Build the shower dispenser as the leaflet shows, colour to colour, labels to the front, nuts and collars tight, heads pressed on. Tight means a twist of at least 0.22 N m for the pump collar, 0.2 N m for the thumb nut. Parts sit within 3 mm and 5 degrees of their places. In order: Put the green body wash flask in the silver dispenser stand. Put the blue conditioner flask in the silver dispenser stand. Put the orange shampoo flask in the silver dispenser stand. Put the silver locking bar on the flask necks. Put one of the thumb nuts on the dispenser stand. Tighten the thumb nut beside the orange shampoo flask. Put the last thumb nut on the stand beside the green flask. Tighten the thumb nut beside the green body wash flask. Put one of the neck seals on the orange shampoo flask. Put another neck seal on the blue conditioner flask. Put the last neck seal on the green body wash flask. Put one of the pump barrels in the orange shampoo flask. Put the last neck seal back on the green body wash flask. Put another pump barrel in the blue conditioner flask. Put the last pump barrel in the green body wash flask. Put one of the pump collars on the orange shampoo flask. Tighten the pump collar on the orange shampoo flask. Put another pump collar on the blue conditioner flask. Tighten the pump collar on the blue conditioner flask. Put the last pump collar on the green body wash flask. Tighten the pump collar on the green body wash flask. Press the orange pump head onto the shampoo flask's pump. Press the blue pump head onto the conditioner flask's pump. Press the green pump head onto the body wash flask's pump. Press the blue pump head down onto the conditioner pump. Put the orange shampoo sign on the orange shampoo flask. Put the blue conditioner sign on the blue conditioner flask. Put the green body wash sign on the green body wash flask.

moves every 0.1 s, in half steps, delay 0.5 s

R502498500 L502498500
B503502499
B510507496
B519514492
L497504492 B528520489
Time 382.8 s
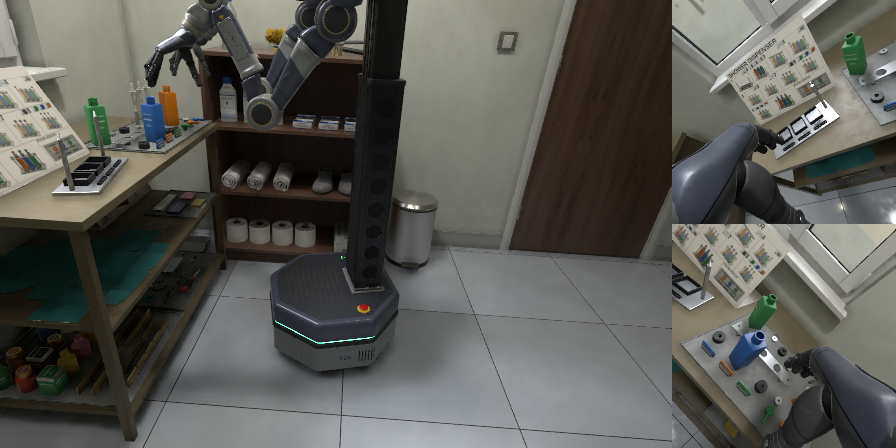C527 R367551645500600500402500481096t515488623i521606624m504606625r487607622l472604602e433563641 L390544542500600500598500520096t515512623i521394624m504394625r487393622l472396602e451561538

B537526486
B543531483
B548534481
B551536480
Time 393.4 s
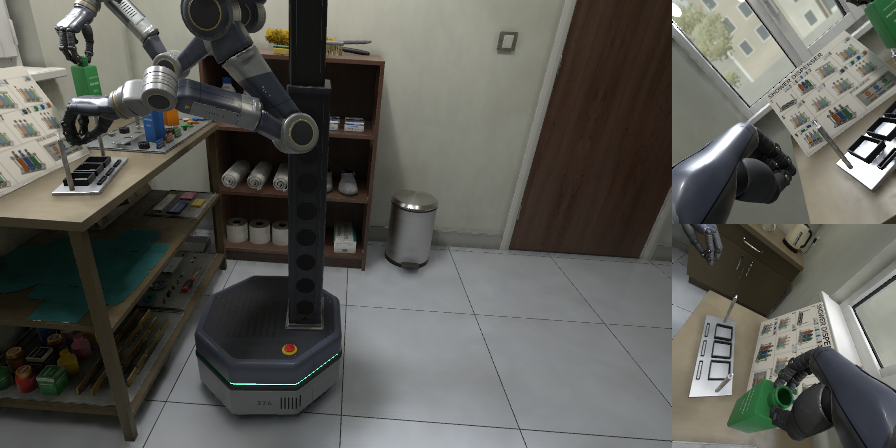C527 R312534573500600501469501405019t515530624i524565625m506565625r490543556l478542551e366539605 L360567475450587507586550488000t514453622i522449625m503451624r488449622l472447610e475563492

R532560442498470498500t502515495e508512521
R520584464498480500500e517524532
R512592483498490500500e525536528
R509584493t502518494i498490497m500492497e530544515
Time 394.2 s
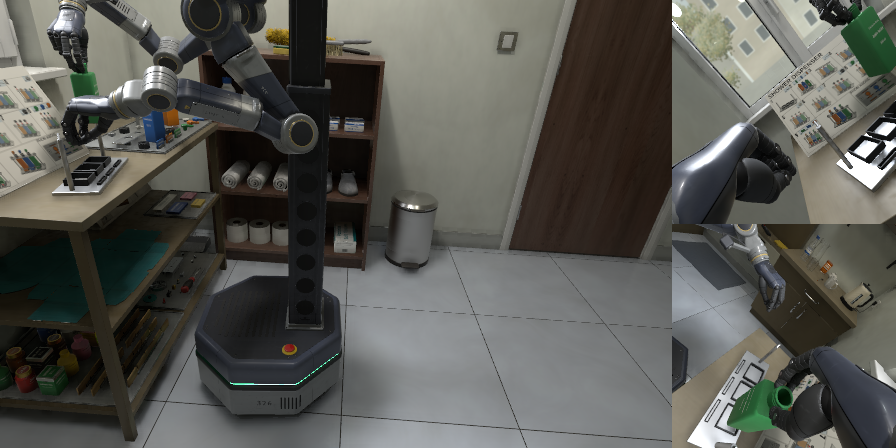C527 R326543546500600501515501401020t515530624i524564625m506565625r490543556l478542551e365537611 L360567475450587507586550488000t514453622i522449625m503451624r488449622l472447610e475563492

hold
R502498500t502518494i498490497
Rt502517495
R494512501500506498500t502516495i498491497m499493497
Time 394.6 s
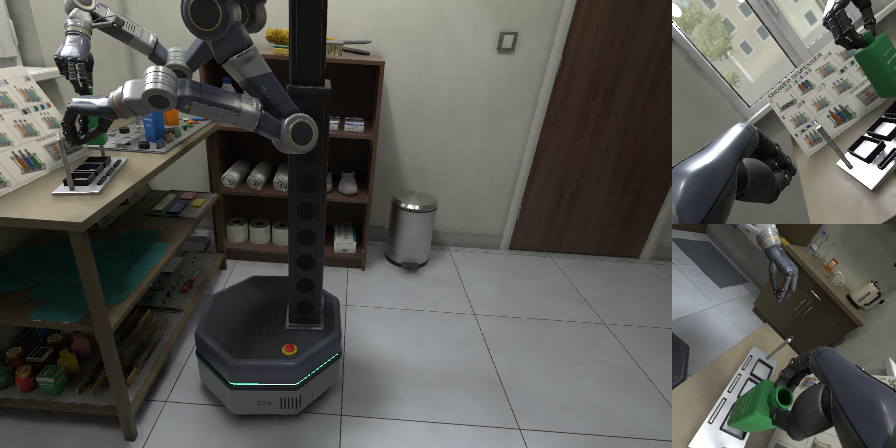C527 R326554546500600500514500401020t515530624i524565625m507565625r490543556l478542551e369543612 L360567475450587507586550488000t514453622i522449625m503451624r488449622l472447610e474563492

R484530502498514498500
R482540500498516498500m500493498
R488542501498516498500t502514496i498492498m500494498
R496534500498510498500t502511497i498493499m500495499
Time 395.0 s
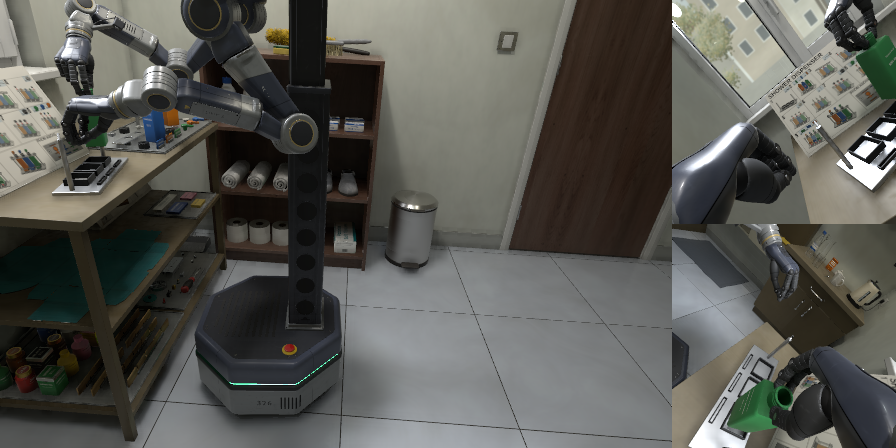C527 R326554546500600500514500401020t515530624i524564625m507565625r490543556l478542551e369543612 L360567475450587507586550488000t514453622i522449625m503451624r488449622l472447610e474563492

R500524500i498493498
R500518500
R502516502t502510497i499493498m500495498
R502516502i499494498m500496498
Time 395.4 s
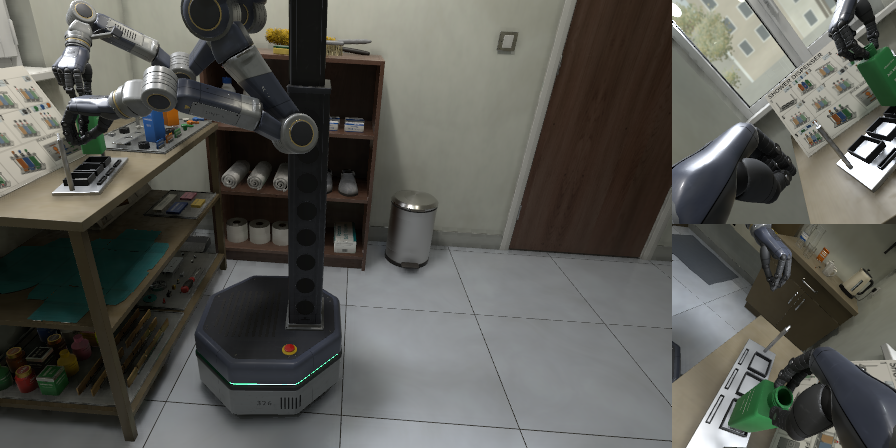C527 R323562546502600499503499400020t515530624i524564625m506565625r490543556l478542551e372547612 L360567475450587507586550488000t514453622i522449625m503451624r488449622l472447610e474563492

R500516502
R500512502t501512497i499493498
Rt501513496i499492498m500495498
Rt501514496m500494498
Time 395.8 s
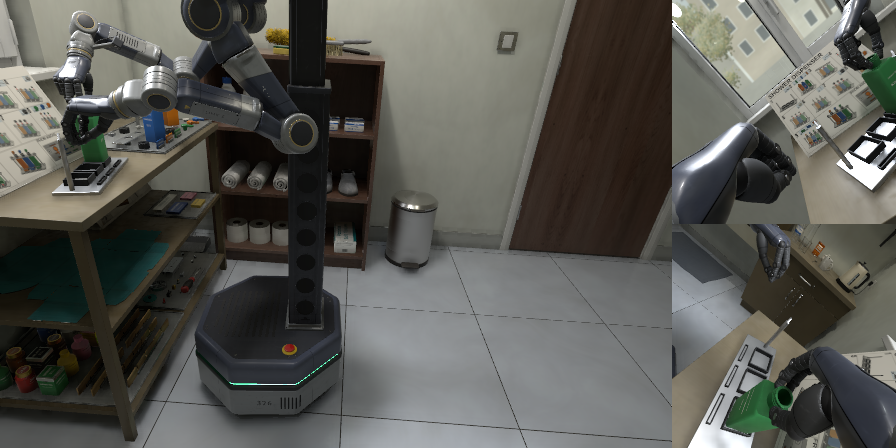C527 R323567546502600498502498400020t515529624i523565625m506565625r490543556l478542551e374549612 L360567475450587507586550488000t514453622i522449625m503451624r488449622l472447610e474563492

hold
Rt501512497i499493498m500495498
Rt501505499i499497499m500498499
R502498500t500499500i500501500m500501500
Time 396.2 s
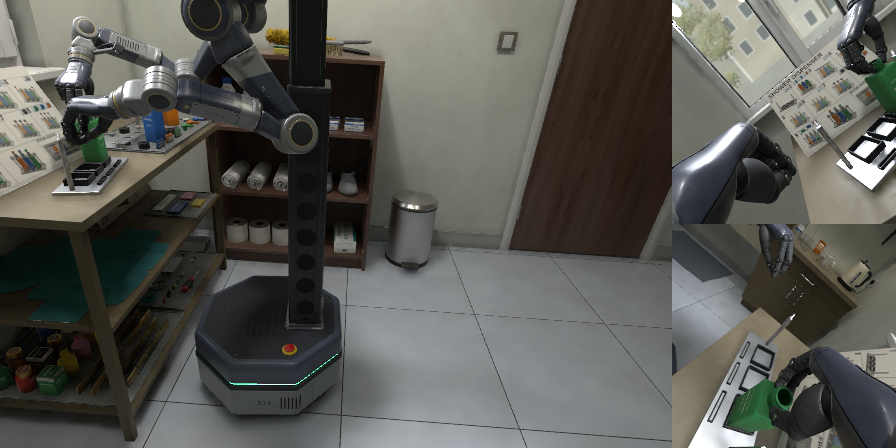C527 R322570546502600498502498400020t515529624i524565625m506565625r490543556l478542551e375550612 L360567475450587507586550488000t514453622i522449625m503451624r488449622l472447610e474563492

Rt500498500i500502500m500502500
Rt500497500i500503500m500503500
Rt500496500i500504500m500504500
Rt500490500i500510500m500510500r500498504l500499503
Rt500490500i500509500r500499503
Ri500507500r500498507l501498506
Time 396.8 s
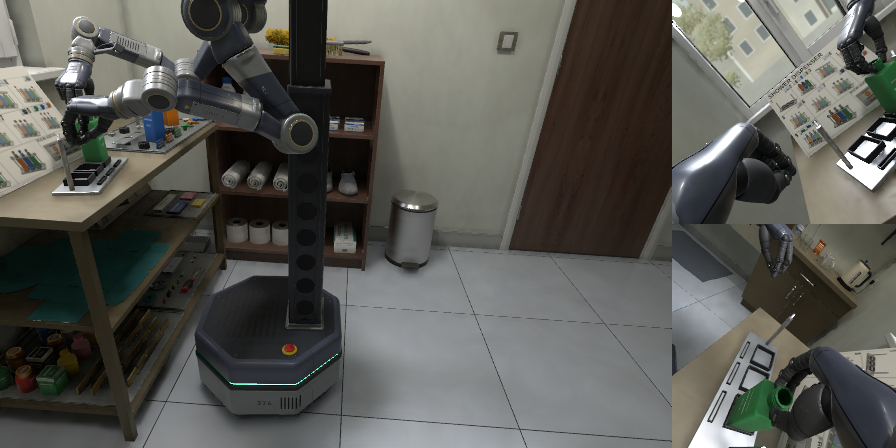C527 R322570546502600498502498400024t515528624i524566625m506567625r490543556l478542551e375550612 L360567475450587507586550488000t514453622i522449625m503451624r488449622l472447610e474563492

Rr500500504l501499503
Rm500501500r500500504
Rr500500502l500500502
R500498500r500500502
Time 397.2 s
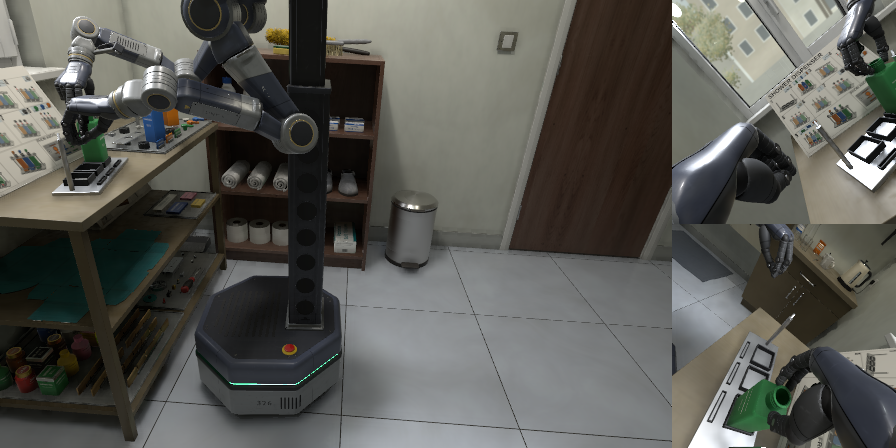C527 R322570546502600498502498400041t515519624i524575625m506575625r490542558l478541553e375550612 L360567475450587507586550488000t514453622i522449625m503451624r488449622l472447610e474563492

R502484502r500500502
R502466504500502500500l500500501
R506460515500508500500r500499501
R509466531500516500500
R511474547500526500500r500499501l501499501
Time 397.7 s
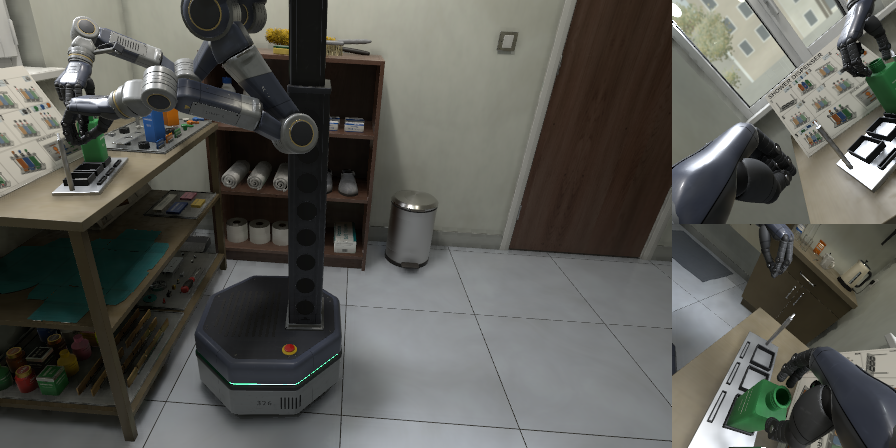C527 R322570546502600498502498400046t515516624i524578625m506578625r490541564l478540557e375550612 L360567475450587507586550488000t514453622i522449625m503451624r488449622l472447610e474563492

R514480559500534500500
R517484565502536500500e536520536
R515486567502536500500e538518534
R515490567502536500500e539520528
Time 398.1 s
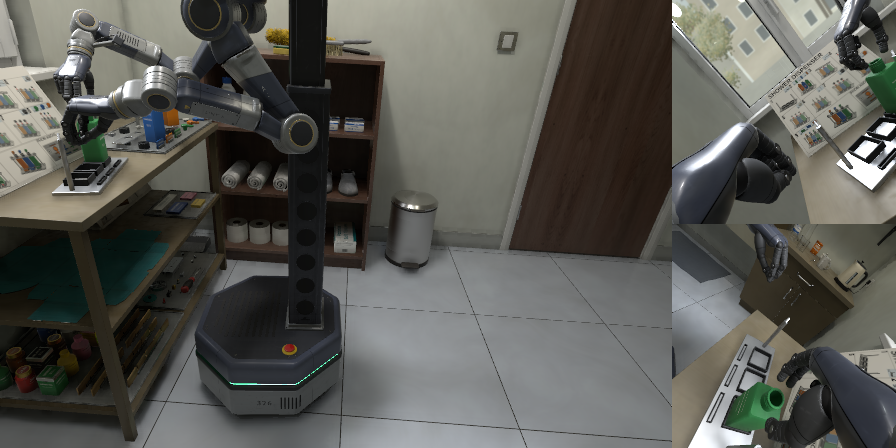C527 R323563548502600498498498400047t515516624i524578625m506578625r490541565l478540558e375549614 L360567475450587507586550488000t514453622i522449625m503451624r488449622l472447610e474563492

R515492569502536500500
R515490569502536500500
R513488567500536500500
R515490567500536500500
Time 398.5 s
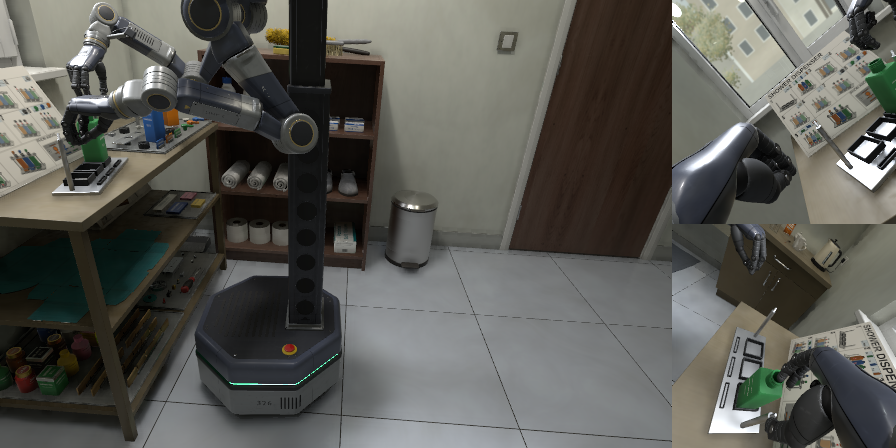C527 R326559562501600498473498404047t515516624i524578625m506578625r490540566l479539559e383554621 L360567475450587507586550488000t514453622i522449625m503451624r488449622l472447610e474563492

R515490567502536500500
R515490567502536500500
R517492567502536500500
R517494567502534500500
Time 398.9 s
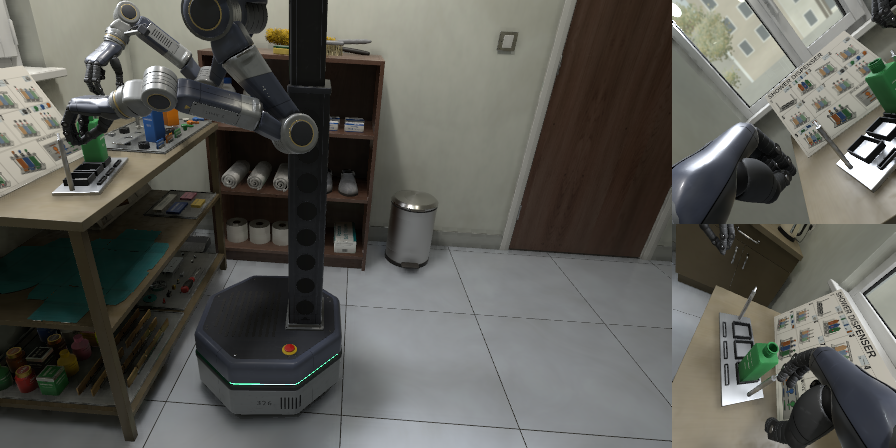C527 R328557577500600498447499415047t515516624i524578625m506578625r490540566l479539559e391558625 L360567475450587507586550488000t514453622i522449625m503451624r488449622l472447610e474563492

R515492569502534500500
R515490567502536500500
R515490565502536500500
R512492559502536500500e517500512
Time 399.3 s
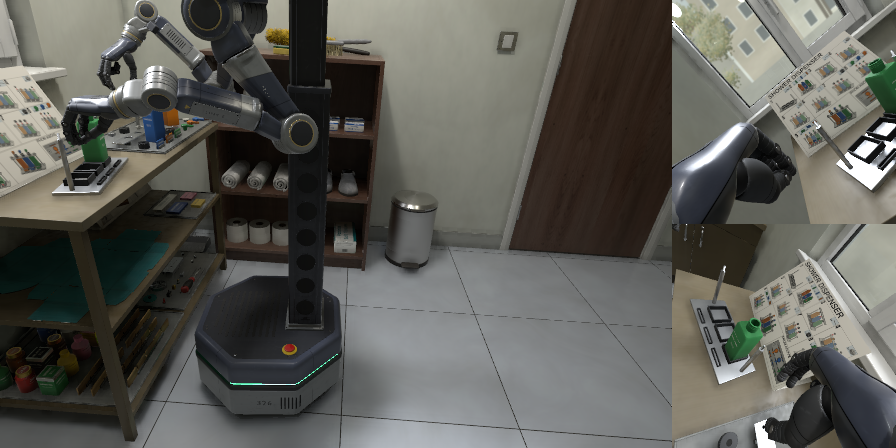C527 R331555592500600498425499434047t515516624i524578625m506578625r490540566l479539559e398561627 L360567475450587507586550488000t514453622i522449625m503451624r488449622l472447610e474563492

R512494553502536500500
R511498547502534498500
R510506541500530498500
R507512529500522500500
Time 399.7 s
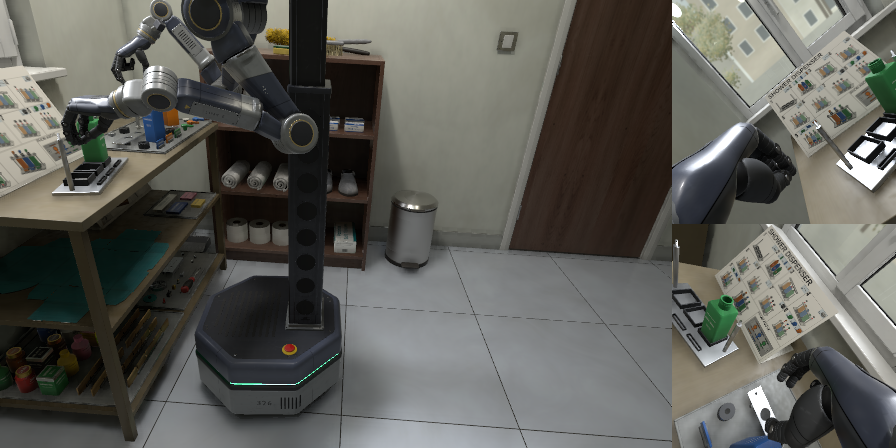C527 R334554607499600499410499456047t515516624i524578625m506578625r490540566l479539559e403563629 L360567475450587507586550488000t514453622i522449625m503451624r488449622l472447610e474563492

R504516518502512500500
R503512508
R502506500
hold
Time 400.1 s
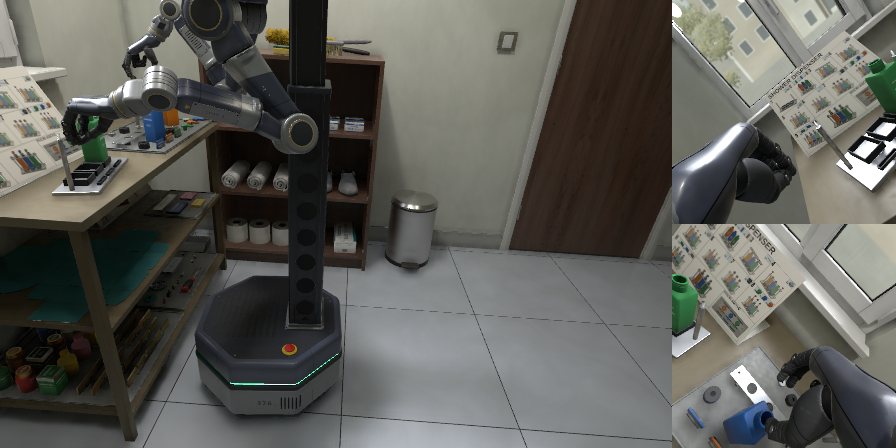C527 R337553619500600500402500482047t515516624i524578625m506578625r490540566l479539559e407564630 L360567476450587507586550488000t514453622i522449625m503451624r488449622l472447610e474563492

hold
R502516498
R502536498
R502548498
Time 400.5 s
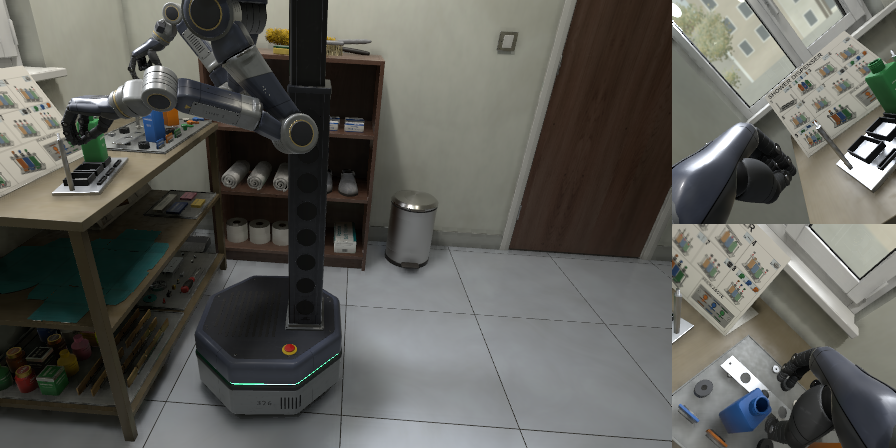C527 R337556622500600500401500489047t515516624i524578625m506578625r490540566l479539559e409565628 L360567475450587507586550488000t514453622i522449625m503451624r488449622l472447610e474563492

R500548500500500502500
R500538498
R502526498
R502518500
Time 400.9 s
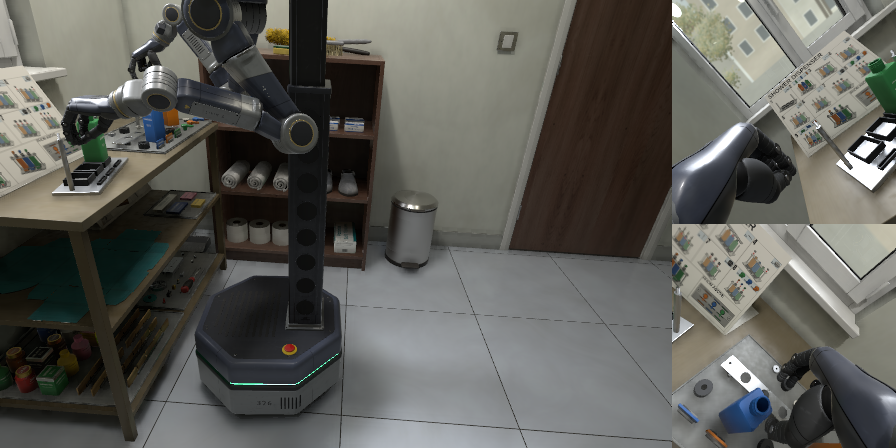C527 R337559622501600500401501489047t515516624i524578625m506578625r490540566l479539559e411567626 L360567476450587507586550488000t514453622i522449625m503451624r488449622l472447610e474563492

R502514502
R500508500
hold
hold
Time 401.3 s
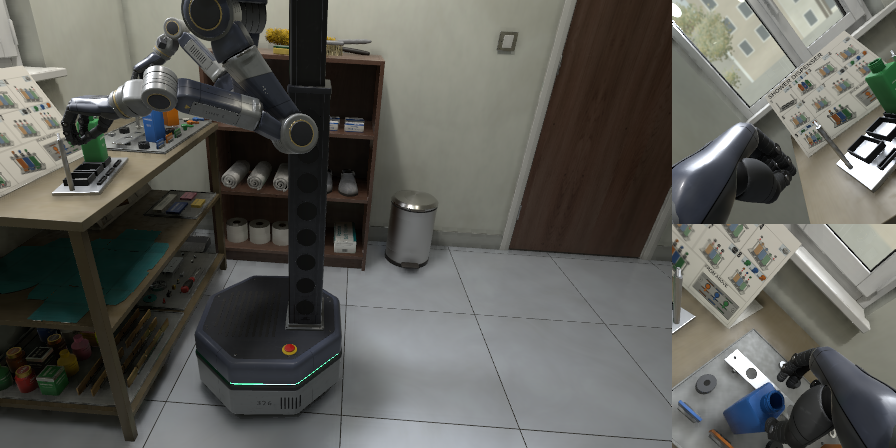C527 R337568622500600500401500489047t515516624i524578625m506578625r490540566l479539559e417571619 L360567475450587507586550488000t514453622i522449625m503451624r488449622l472447610e474563492

R504498500
Rt500504500i500496500m500496500
Rt500512500i500488500m500489500
Ri500488500m500489500
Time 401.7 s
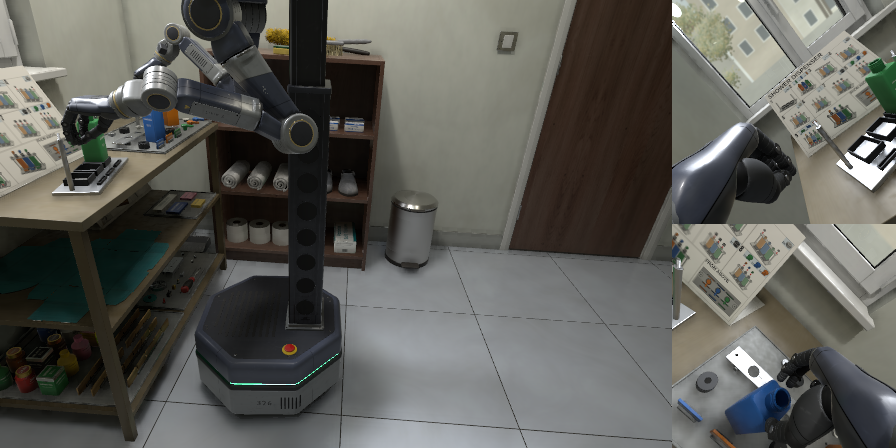C527 R337571622500600500401500489047t515516624i524578625m506578625r490540566l479539559e418572618 L360567475450587507586550488000t514453622i522449625m503451624r488449622l472447610e474563492

Rt500511500i500492500m500490500
Rt500503500i500495500m500495500
Rt500499500i500499500m500501500
Rt501511497i499494498m500496498r500500498l500500499
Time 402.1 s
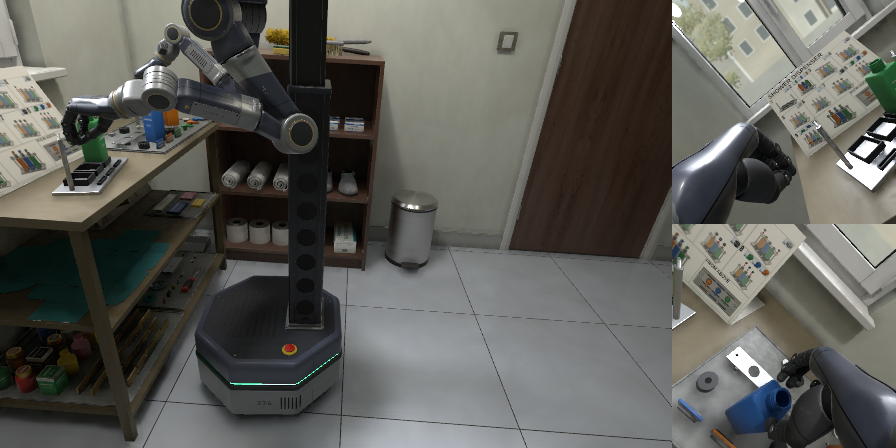C527 R337571622500600500401500489038t515520624i524573625m506574625r490540566l479539559e418572618 L360567475450587507586550488000t514453622i522449625m503451624r488449622l472447610e474563492

Rt503524492i498489496m500490495r500500497l501500497
Rt503528489i498486495m500487494
Rt503526490m500488495r500500497l501501497
Ri497485495m499487495r500500497l501500497
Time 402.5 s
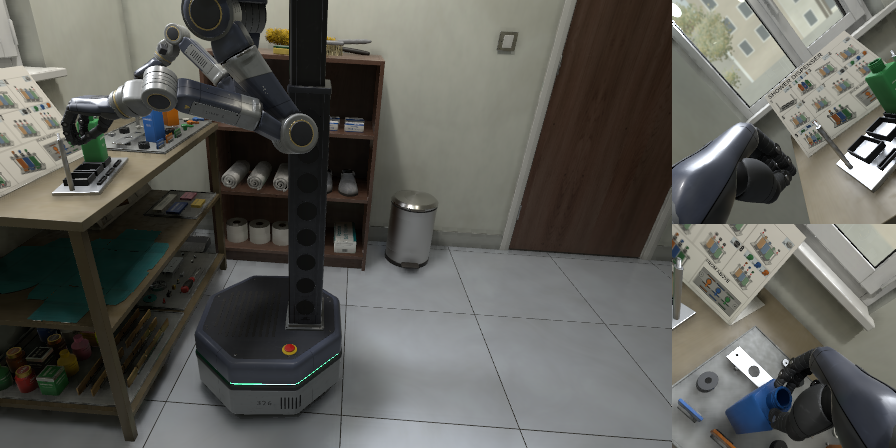C527 R337571622500600500401500489024t515526625i524565626m506565625r490540566l479539559e418572618 L360567475450587507586550488000t514453622i522449625m503451624r488449622l472447610e474563492

hold
Rt503523492i497486496m499488496r500500497l500500498
R502496500t503520493i498488496m500490496l500500498
R502476498t503519494i499488497m500491497r500501497
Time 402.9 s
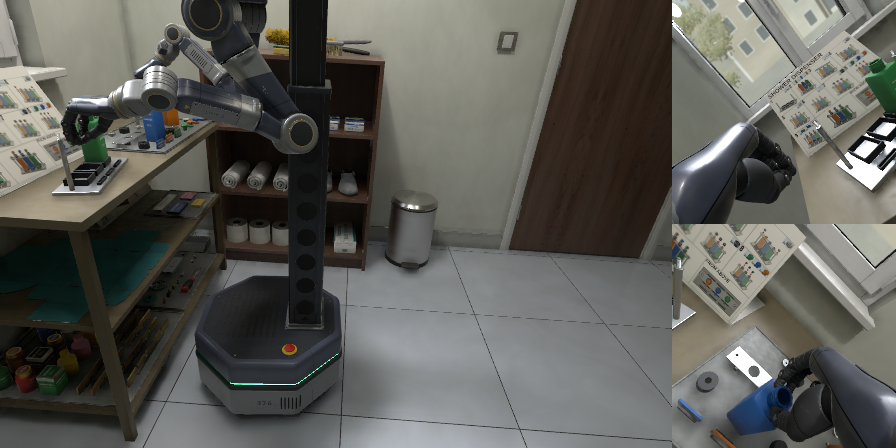C527 R337571622500600500401500489019t515530623i525564625m507565624r490540563l479539556e418572618 L360567475450587507586550488000t514453622i522449625m503451624r488449622l472447610e474563492

R502454496t503517495i499489497l500501498
R501438494t502516495i498490497m500492497r500501498
R501430486500498500500t502515495i498491497m500493497r500501498
R500430480500490500500t502513496i498492497m500494498l500501499e455462547
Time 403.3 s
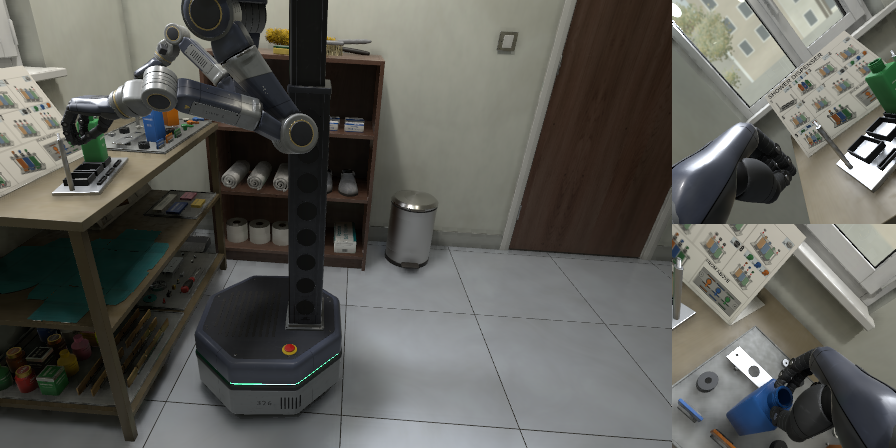C527 R337571622500600500401500489019t514530624i524564625m505564624r490540560l479539553e418572618 L360567475450587507586550488000t514453622i522449625m503451624r488449622l472447610e474563492

R499436474500480500500i499492498r500501499
R499444468500470500500t502515496r499502499e458460541
R498448462498464500500t502518495i498490497m500493497l500501500e465454548
R496452458498464500500e471446553
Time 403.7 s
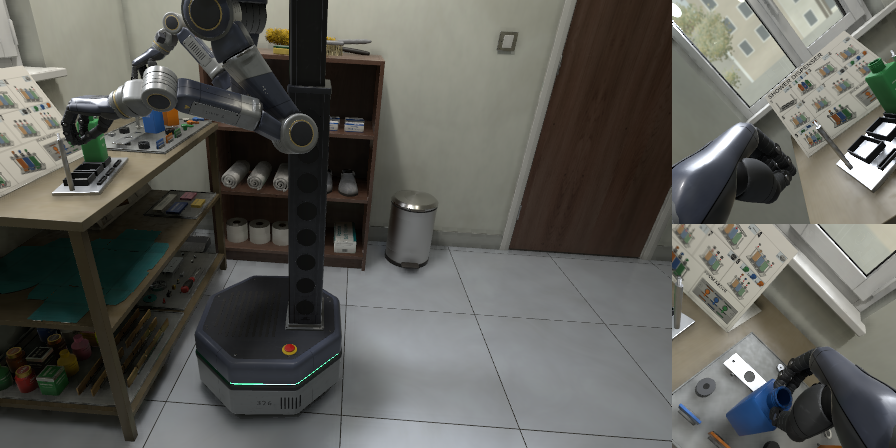C527 R337559620500600500401500489020t515529624i524564625m506564625r490541557l479540552e410567625 L360567476450587507586550488000t514453622i522449625m503451624r488449622l472447610e474563492

R495454456500464500500i498489497m500491497e473442549
R497458450500464500500m500492497e474442543
R496462446498464500500e474440539
R496466444498462500500t503516495i498490497e475442533
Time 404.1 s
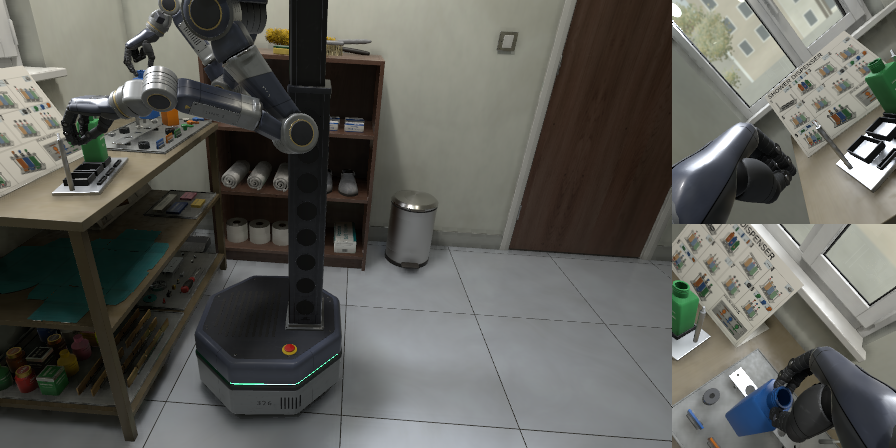C527 R336546613500600500405500468020t515529624i524564625m506564625r490543556l478541551e401558636 L360567476450587507586550488000t514453622i522449625m503451624r488449622l472447610e474563492

R498470444500462500500t502515496i498491497m500493498e470450517
R496472444500464500500t502514496m500494498e460462498
R496472442498464500500e454470487
R496472440498464500500t502513497i499492498
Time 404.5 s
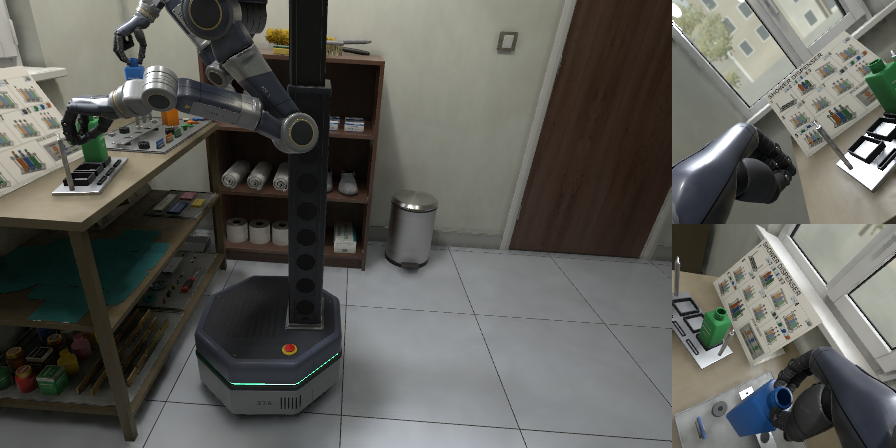C527 R334537603500600501418500443019t514529624i524564626m506564625r490543556l478542551e395545646 L360567476450587507586550488000t514453622i522449625m503451624r488449622l472447610e474563492

R496474440498464500500
R496476440500464500500
R496480440500464500500t502513497
R494482438498462502500t502512497i499493498m500495498
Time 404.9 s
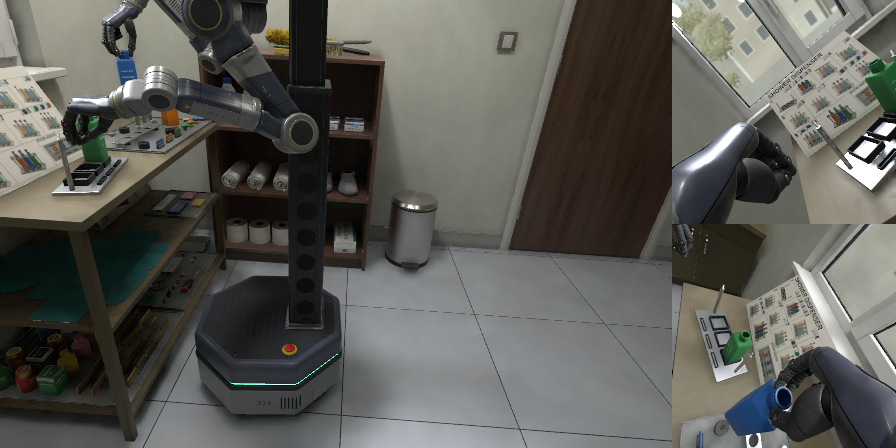C527 R333531590500600500437500422020t515529624i524564625m506564625r490543556l478542551e387535647 L360567476450587507586550488000t514453622i522449625m503451624r488449622l472447610e474563492

R493484436498462502500t502511497
R493486434500464500500t501510498i499494498m501496499
R493488434500464500500t501509498
R495490436500464500500e465472455
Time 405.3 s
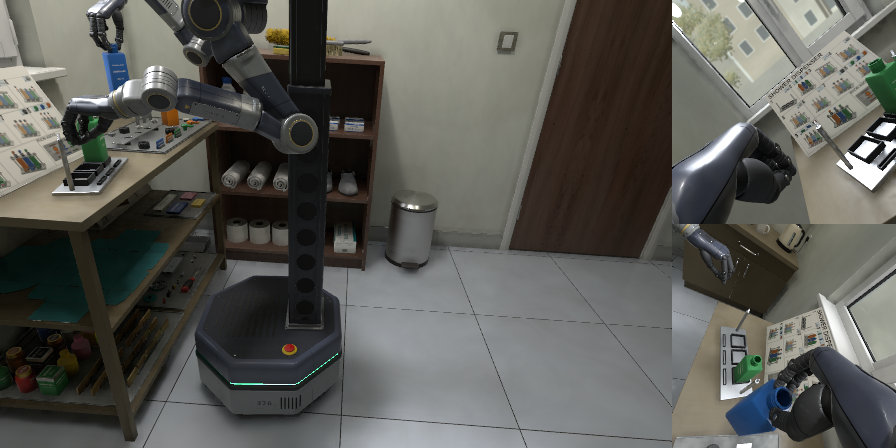C527 R332526579500600501458501409020t515528624i524563626m506564625r490543556l478542551e379530642 L360567475450587507586550488000t514453622i522449625m503451624r488449622l472447610e474563492

R495494436500464500500e469472455
R495496436500464500500t502509498i499495499m500497499
R495500436498464502500
R493510436498464502500
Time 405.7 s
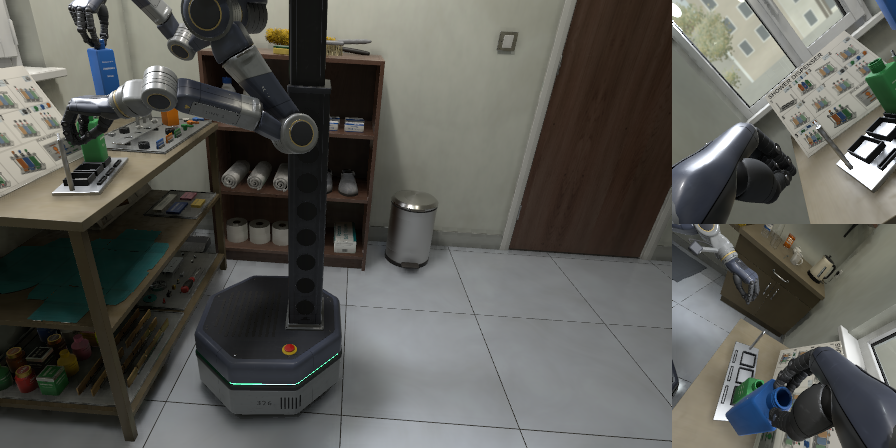C527 R330523563500600500489500401021t515528624i524563625m506564625r490543556l478542551e367524630 L360567475450587507586550488000t514453622i522449625m503451624r488449622l472447610e474563492

R494518438500464500500t501508498
R496528444500464500500
R497536450500464500500t501507499i499495499r500500501
R498544460500464500500l501499501
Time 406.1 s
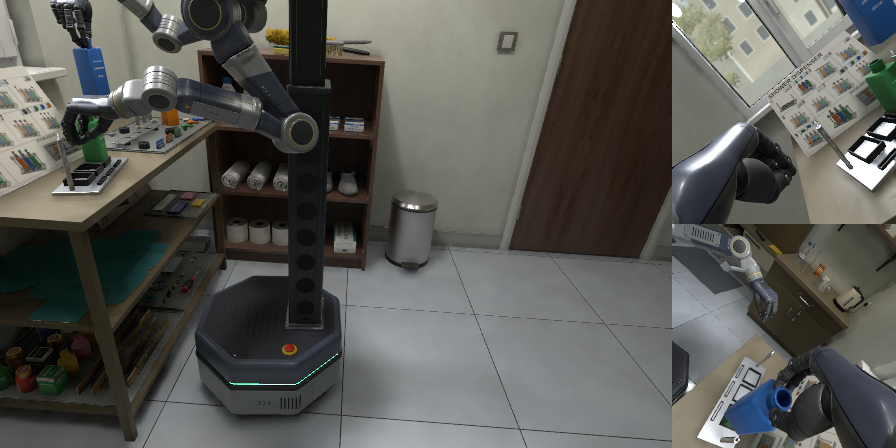C527 R328522548500600500517500401021t515528624i524564626m507564625r490543556l478542551e360518618 L360567475450587507586550488000t514453622i522449625m503451624r488449622l472447610e475563492

R498550466498468502500
R499556474498476502500t501507498i499496498m500498499
R500560480500486500500t501505498i499497498r500499501l500500501e502516482
R501564488t501504499i499498499m500499500r500499502l500500502e505524493
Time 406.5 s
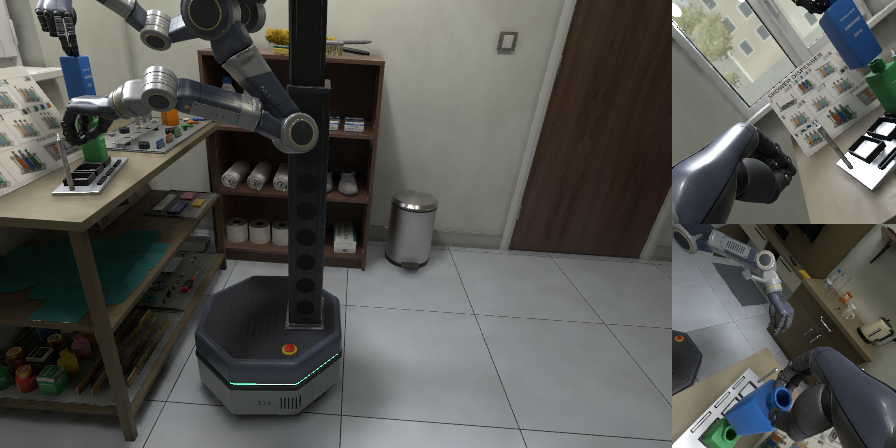C527 R326529536501600500544500410021t515528624i524564626m507564625r490543556l478542551e356516605 L360567475450587507586550488000t514453622i522449625m503451624r488449622l472447610e475563492

R501566494t501506498i499497499m500498499r500499502l500499502e508532499
R502554496t501512498i499494499m499496499e508526501
R502538500t502517495i498491497m499493497r500500499l501500500
R502520500t502518495i498490497m499492497r500501498l501501498
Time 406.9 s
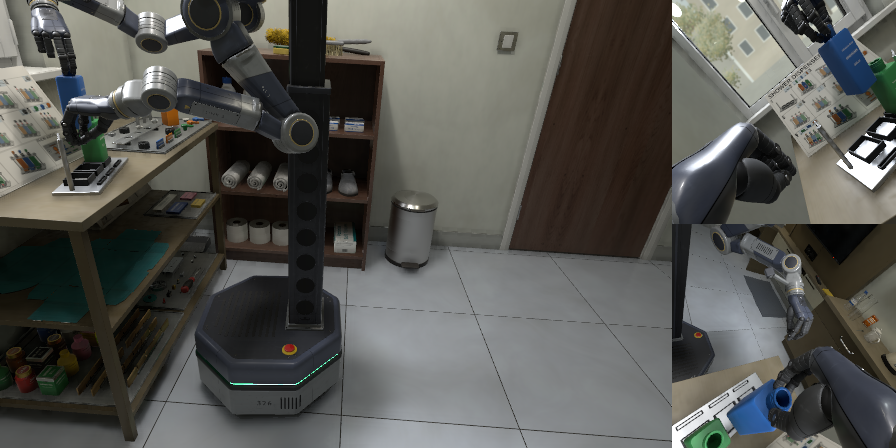C527 R326541529500600500560500420021t515527624i524563625m507564625r490542557l478541552e356518598 L360567475450587507586550488000t514453622i522449625m503451624r488449622l472447610e475563492

Rt502516495
Rt502514496i499491498m500493498r500501498l500501498
Rt501514496m501494498
R502500502t501513497i499492498
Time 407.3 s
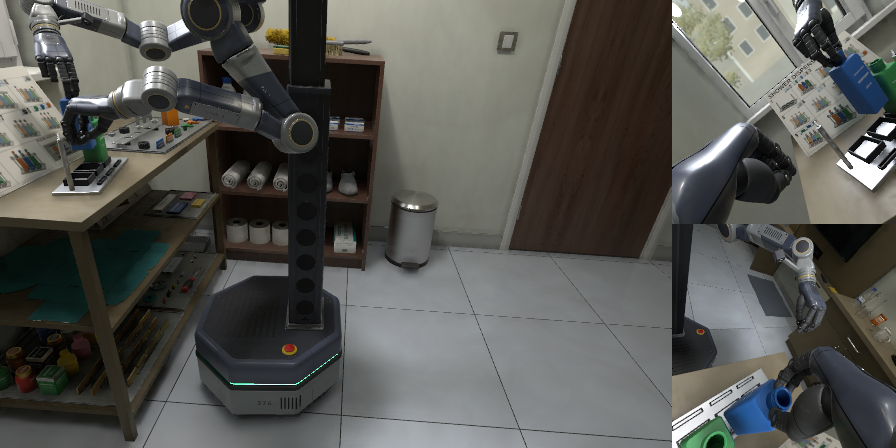C527 R326553528500600500560500420020t515529624i524564625m506564625r490542559l478540554e358524598 L360567475450587507586550488000t514453622i522449625m503451624r488449622l472447610e475563492

R502518502498504500500t501512497m500495498
R502536502498508500500t501510497i498493498
R502542504498508500500t501509497i498495498m500496498r500501499
R504540504498508500500t501508498m500497498
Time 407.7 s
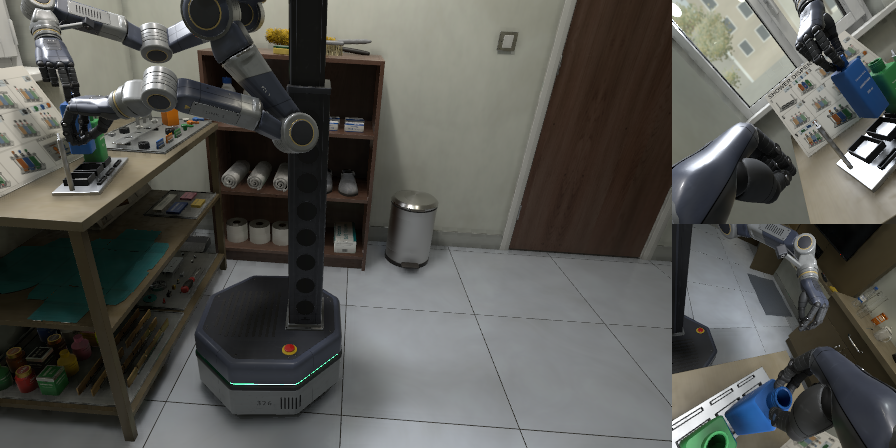C527 R326554528500600500560500420020t515529624i524564626m506564625r490543557l478542551e358525598 L360567475450587507586550488000t514453622i522449625m503451624r488449622l472447610e475563492

R504532502m500497499
R504522502t501513497i499493498m500495498
R502518502t502518495i499491498m500493498
R502516500m500492497
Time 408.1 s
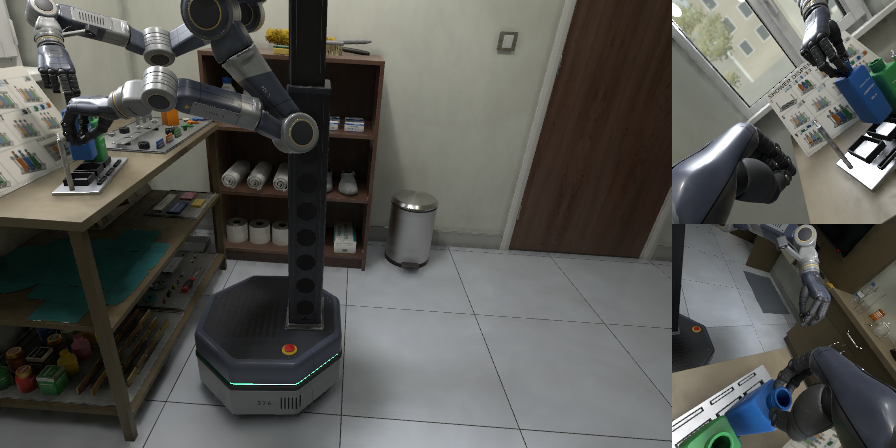C527 R326561528500600499556499417020t515528624i524563626m506563625r490543556l478542551e360529600 L360567475450587507586550488000t514453622i522449625m503451624r488449622l472447610e475563492

R502516500
R502516502t501515496m500493497
Rt501514496i498492497
Rt501513497i498493498m500495498
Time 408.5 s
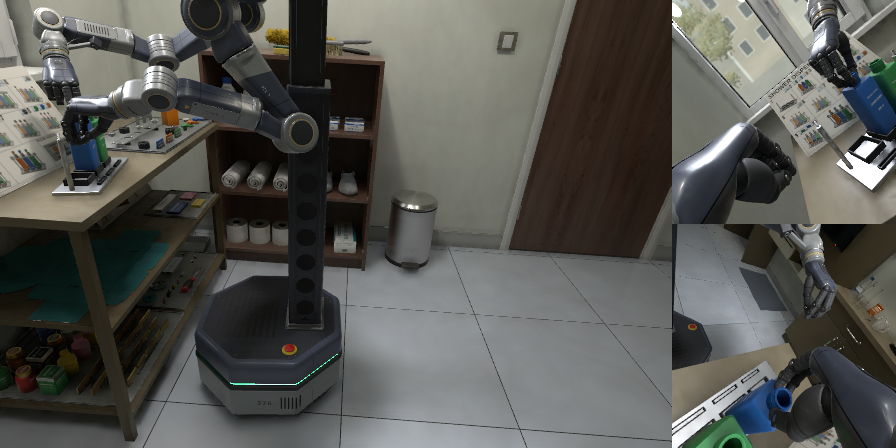C527 R326567528500600498555498416020t515528624i524563625m506564625r490543556l478542551e362533600 L360567475450587507586550488000t514453622i522449625m503451624r488449622l472447610e475563492

Rt501512497
R500500500i499493498
hold
Rt501509498i499495499m500496499
